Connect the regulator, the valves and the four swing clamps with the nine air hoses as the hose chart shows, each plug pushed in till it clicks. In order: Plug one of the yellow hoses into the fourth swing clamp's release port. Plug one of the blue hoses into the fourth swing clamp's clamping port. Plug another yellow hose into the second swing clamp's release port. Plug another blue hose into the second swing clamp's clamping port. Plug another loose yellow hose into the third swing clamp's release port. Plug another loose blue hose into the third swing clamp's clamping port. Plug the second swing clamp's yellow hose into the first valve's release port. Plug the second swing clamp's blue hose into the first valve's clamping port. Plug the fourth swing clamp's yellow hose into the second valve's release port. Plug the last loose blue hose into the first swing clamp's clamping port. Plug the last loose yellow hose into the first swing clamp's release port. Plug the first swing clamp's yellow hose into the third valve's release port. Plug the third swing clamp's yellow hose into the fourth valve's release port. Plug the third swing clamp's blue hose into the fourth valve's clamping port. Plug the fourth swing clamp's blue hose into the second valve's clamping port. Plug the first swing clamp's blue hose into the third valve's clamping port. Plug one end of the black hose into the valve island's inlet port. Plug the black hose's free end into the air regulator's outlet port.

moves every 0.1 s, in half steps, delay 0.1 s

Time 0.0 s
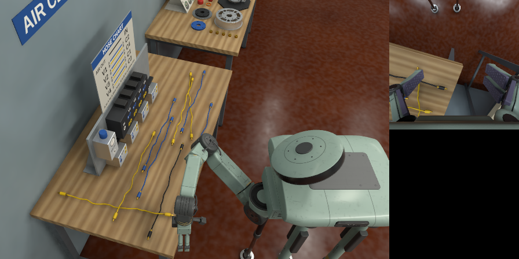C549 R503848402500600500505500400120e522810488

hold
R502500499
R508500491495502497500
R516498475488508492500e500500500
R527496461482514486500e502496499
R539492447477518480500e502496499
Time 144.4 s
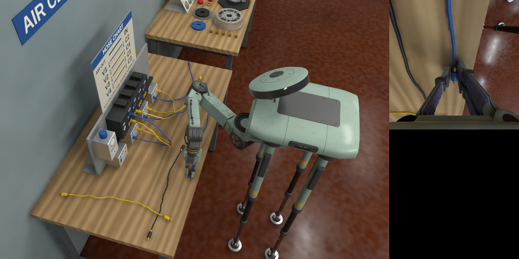C549 R508878499496598480598500478014e512834600

R486454499500504500500
R474442501500516500500
R463444501500526500500
R456454501500534500500e508456493
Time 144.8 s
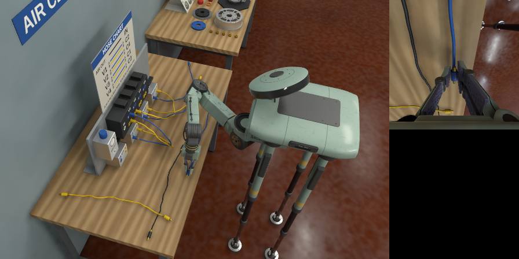C549 R505870499495598480596500474015e513830599

R453472501500536500500
R446484502500538500500
R445492504501538502500
R445494504501538502500
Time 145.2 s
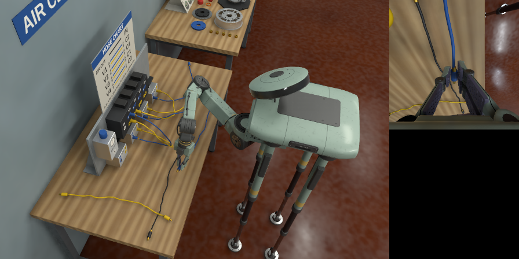C549 R495862499490598482586499449014e513822598

R446494502500536503500
R443496502498538501500e501474489
R443496502500538500500
R446496502500536500500
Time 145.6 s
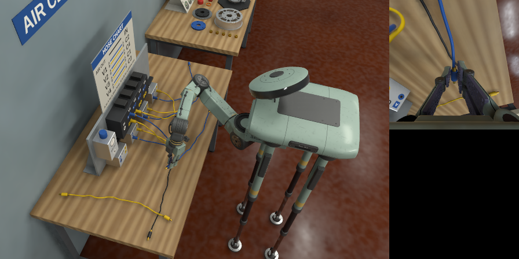C549 R483861500485598486568500427014e513817595

R445496504500536503500
R445496504500538503500e481508482
R446496502500538500500e475514477
R443498502500538500500
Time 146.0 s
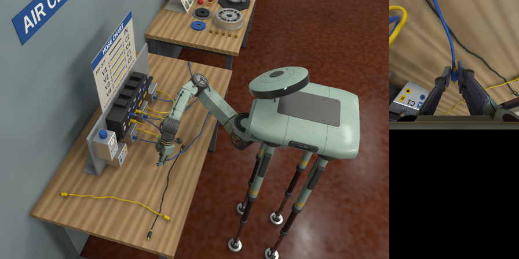C549 R471860501482598490545500411014e511815591

R443496502501538502500
R445496504501538502500
R445498504501536502500
R445500504500536503500
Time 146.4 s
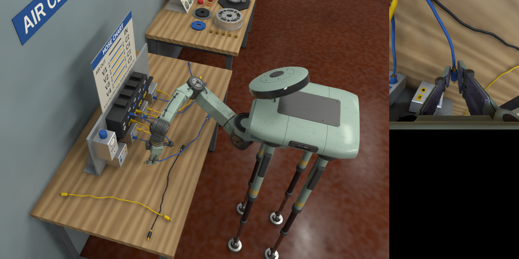C549 R460860501480598495522500402014e506814586

R445502501498538501500e481504472
R449514502500538500500e475524474
R453528504501536502500
R453536504501530502500
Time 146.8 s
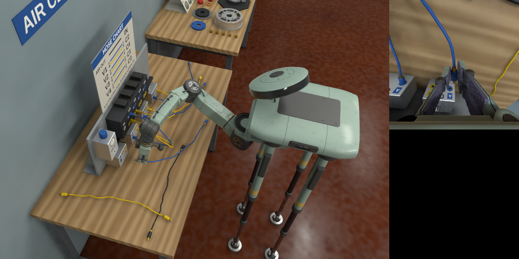C549 R447861502480598502490500400014e502816579

R454536503498520501500
R463530503498510501500
R476518503
R489508502
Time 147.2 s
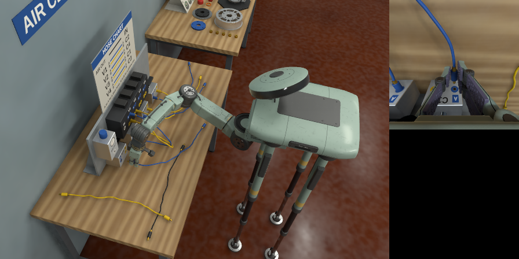C549 R437868503481598505474500403014e498820576

R496504501
R497502500
hold
hold
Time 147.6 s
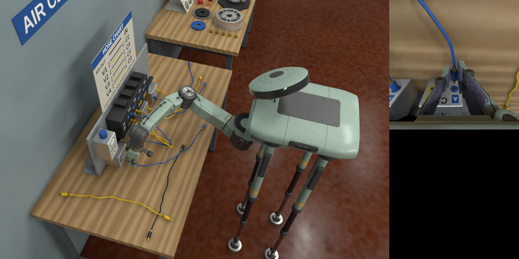C549 R435870504480598505474500403014e498821575

hold
R491500502
R483500505500498500500
R481500506
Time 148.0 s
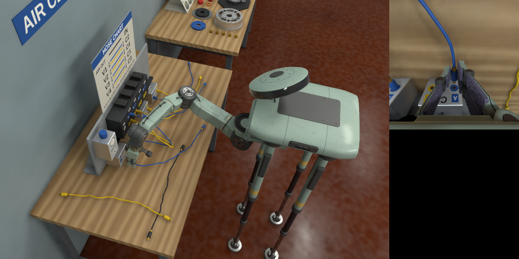C549 R435870504480598505474500403014e497821575

R483500505
R484500503
R486500502
R484500503
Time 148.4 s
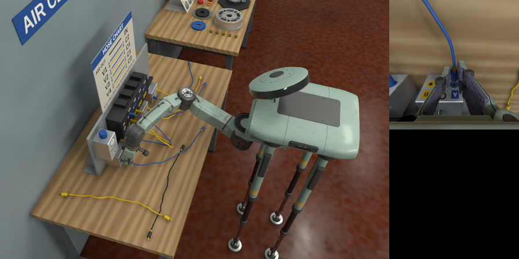C549 R430870505480598505475500403014e496822574

R486500505e498496494
R484500503e498492491
R481500503e496494490
R481500503e498500494
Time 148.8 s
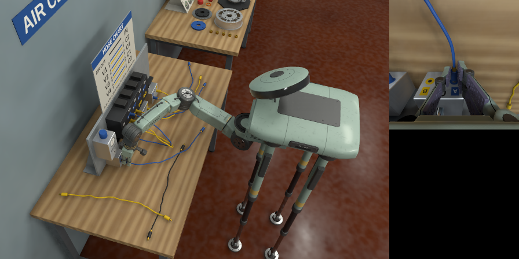C549 R428870506481598505475500403014e496822572

R481500503e496504495
R483500505
hold
hold
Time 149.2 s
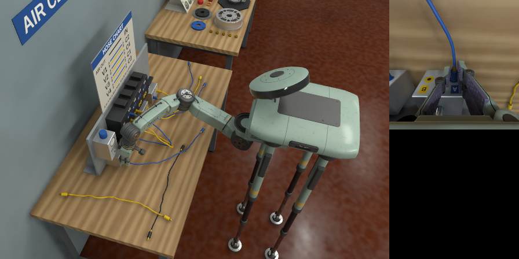C549 R426870506482598505475500403014e495822571

hold
R496500501
R500500500
hold
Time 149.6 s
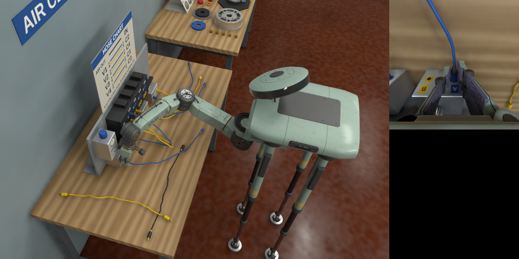C549 R426870506481598505475500403014e495822572

R501500502
hold
hold
R500500500502500499512
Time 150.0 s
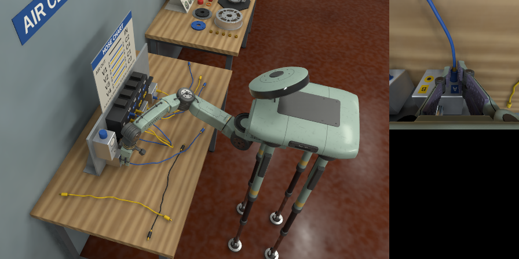C549 R426870506480598505476500403014e496822572

hold
hold
hold
hold
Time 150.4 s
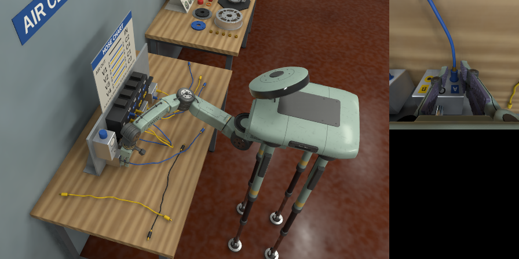C549 R426870506480598505476500403027e495822572

hold
R510478496
R520456493
R530450476498496501500
R535462461500492500500e504474486
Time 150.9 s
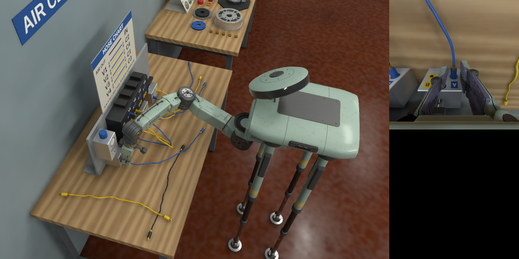C549 R429865505480598505476500403027e496820572

R535478455500480500500
R529494461500468500500
R523502469500464500500
R519502473500464500500
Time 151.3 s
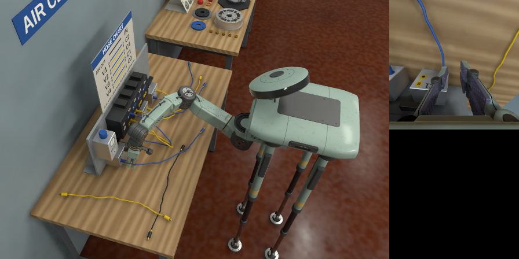C549 R436860496479598501494500400027e496817570

R519502473500464500500
R519502473499464498500e497508500
R517502474499464498500e499504498
R520502474500462500500
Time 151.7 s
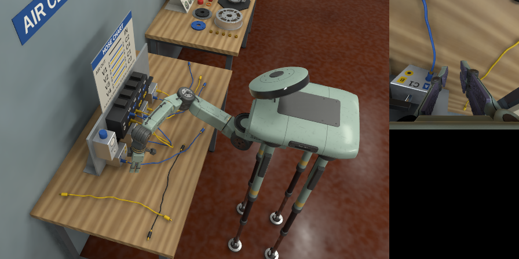C549 R440860490480598495520500402027e496819570

R520502474500462500500
R517502474500464500500
R517504474502464499500
R519502476500462500500
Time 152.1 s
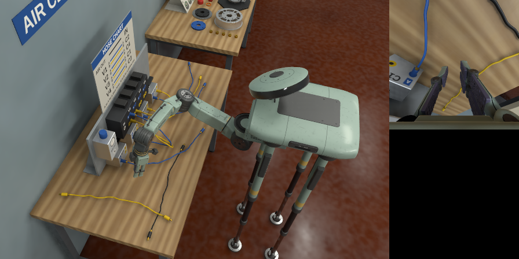C549 R444861484481598490547500412027e495821569

R519502476500462500500e495508494
R519504476500464500500e495504491
R520504474500464500500
R520502474499464498500
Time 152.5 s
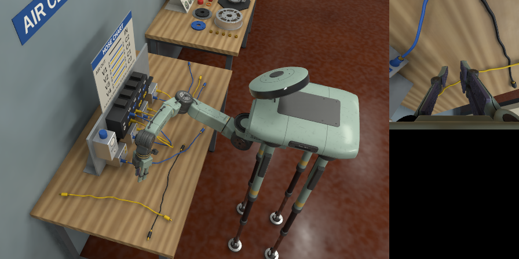C549 R448861479485598486570501428027e493823568

R517502474499464498500
R517502474500464500500
R520502474500464500500
R520502474500462500500e493506483
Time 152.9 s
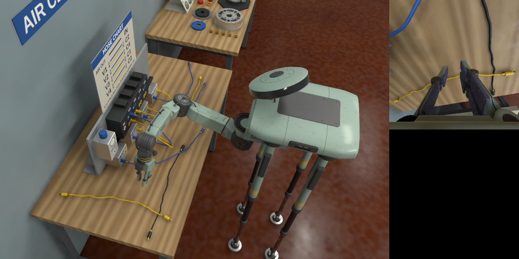C549 R452862473489598482587500450027e492826565

R519504476500462500500e494504484
R519502476500464500500
R520502474500464500500
R520502474500464500500
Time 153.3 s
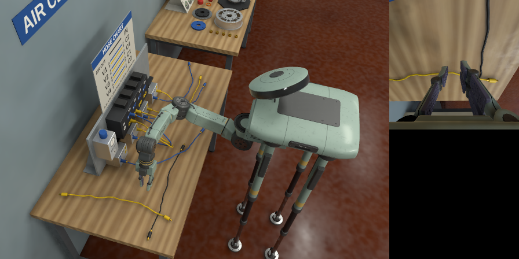C549 R456862467495598480597500476027e490828561

R519502476500464500500
R519502476500464500500
R520504474500464500500e494504478
R520504474500464500500
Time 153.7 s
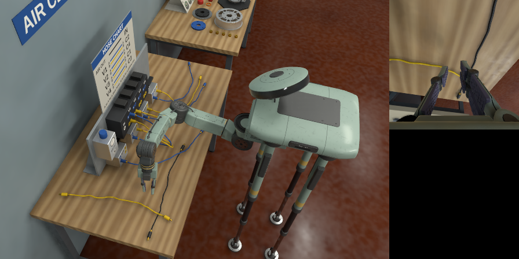C549 R460863462500598479600500503027e488830557

R519502476500464500500
R519502476499462498500
R519502476500464500500
R520502474500464500500
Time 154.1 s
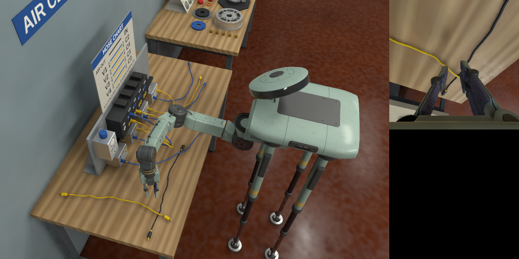C549 R464863457507598480595500531027e487832551

R520502474500462500500e496498469
R519504476500462500500
R519502476500464500500
R519502476500464500500
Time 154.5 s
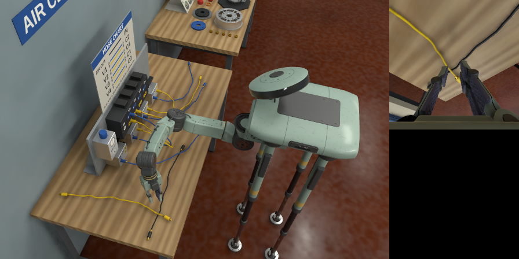C549 R469864451512598483583500556027e486832545

R519502476500464500500
R520504474500464500500
R520504474500464500500e499496463
R520502472500464500500e503482468
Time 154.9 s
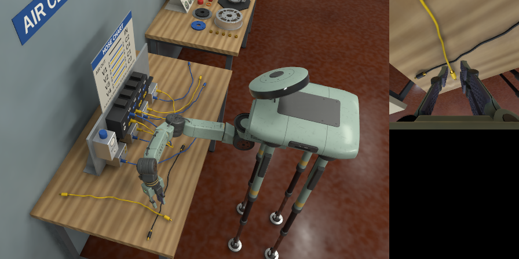C549 R473865446516598487565500576027e485834537

R525502468500466500500e505474463
R526502466500472500500e505484463
R523502469500482500500e503494468
R514502480500492500500e501500477
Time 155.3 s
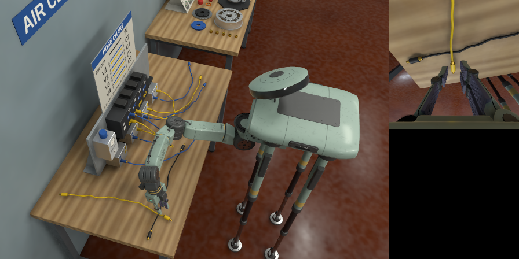C549 R478865438519598491545500589027e486830530

R509502489e501502492
R505502493e500500494
hold
R500500500
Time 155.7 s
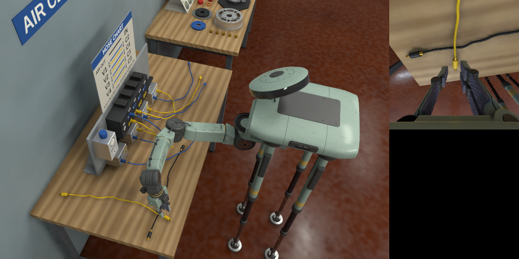C549 R479865436519598492543499590027e486830526

hold
hold
R501520502
R501540504
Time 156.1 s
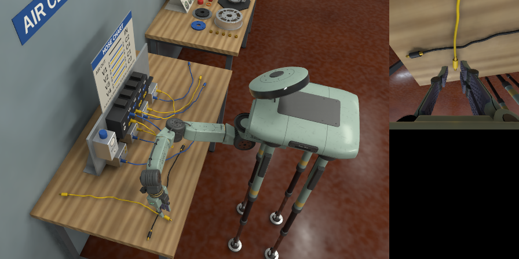C549 R479866436519598491543500590027e486830526

R501550504
R503546503498502501500e496520517
R501536502
R498522501
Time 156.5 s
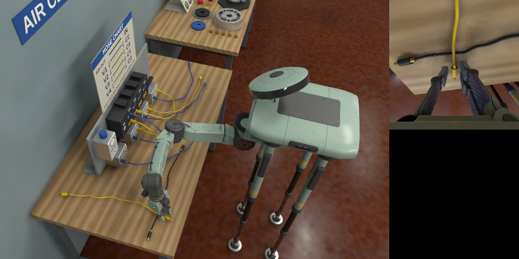C549 R480876437518598491544500590027e485835529

R500512500
hold
R500502500
hold
R500502500500500500473
hold
